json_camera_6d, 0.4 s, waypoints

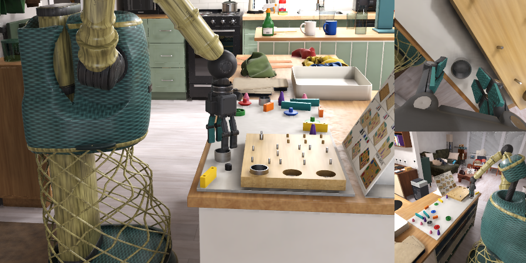R 75 27 1560, 1 95 30, 49 26 -83, 66. Base. Camera 562, -2 -95 -30
{"arm": {"position": [0.075, 0.027, 1.560], "rotation": [0.873, -0.159, 0.461, 0.487, 0.257, -0.835], "gripper": 0.066}, "base": [0.000, 0.000, 0.000]}

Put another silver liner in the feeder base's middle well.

{"arm": {"position": [0.079, 0.051, 1.566], "rotation": [0.870, -0.162, 0.465, 0.493, 0.249, -0.834], "gripper": 0.066}, "base": [0.000, 0.000, 0.000]}
